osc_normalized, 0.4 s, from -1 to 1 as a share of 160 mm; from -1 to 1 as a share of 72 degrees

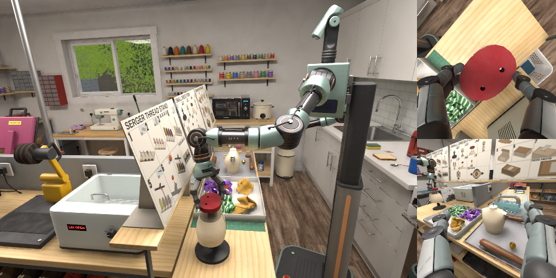R 391 -189 261, 64 77 0, 77 -64 0, 126, tips 0 -75 146, 12 74 147, -12 74 147. L 369 681 232, -23 12 -97, 45 89 0, 87, tips 0 55 146, 12 -46 147, -12 -53 146. Base. Camera 9 1316 692, 47 -83 -29, -88 -48 -4

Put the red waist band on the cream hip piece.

[-0.002, -0.001, 0.001, 0.000, 0.000, 0.000, -1.00, 0.000, 0.000, 0.000, 0.000, 0.000, 0.000, 0.000, 0.000, 0.000, -0.001, 0.002, -0.060, 0.000, 0.000, 0.000, -0.14, 0.000, 0.000, 0.000, 0.000, 0.000, 0.000, 0.000, 0.000, 0.000, 0.000, 0.000, 0.000]
